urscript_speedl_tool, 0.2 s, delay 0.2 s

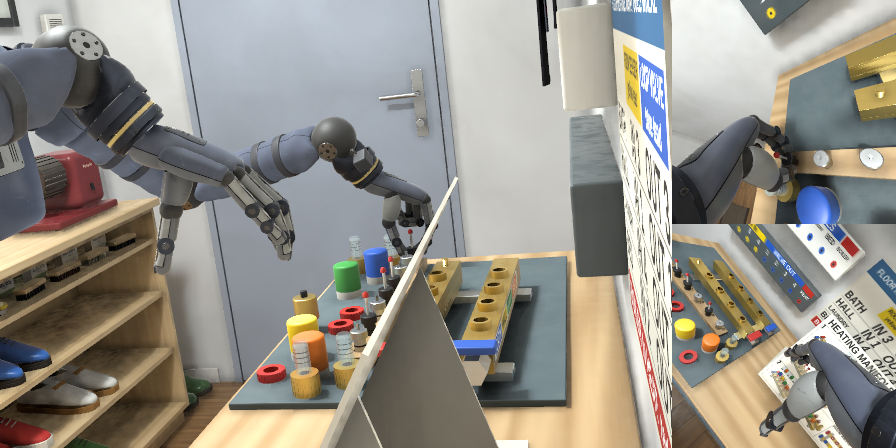R -137 185 793, 0 100 0, 100 0 8, 96, tips 15 -12 123, 21 106 124, 4 106 125, -13 107 122, -28 104 102. L 81 347 1358, 0 100 0, -98 0 -22, 16, tips 15 -30 124, 24 -61 125, 6 -60 125, -10 -40 66, -21 -39 59. Base. Camera 399, -3 21 98, 99 14 0

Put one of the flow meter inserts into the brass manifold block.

speedl(in_tool([0.000, 0.000, 0.000, 0.00, 0.00, 0.00]), a=5) # right
rq_move(0) # right
set_thumb([0.000, 0.000, 0.000]) # right
set_index([0.000, 0.000, 0.000]) # right
set_middle([0.000, 0.000, 0.000]) # right
set_ring([0.000, 0.000, 0.000]) # right
set_little([0.000, 0.000, 0.000]) # right
speedl(in_tool([0.000, -0.001, -0.014, 0.00, 0.00, 0.00]), a=5) # left
rq_move(255) # left
set_thumb([0.002, -0.041, -0.009]) # left
set_index([0.000, 0.000, 0.000]) # left
set_middle([0.000, 0.019, -0.006]) # left
set_ring([0.000, -0.001, -0.007]) # left
set_little([-0.001, -0.001, -0.006]) # left
set_base([0.000, 0.000, 0.00])
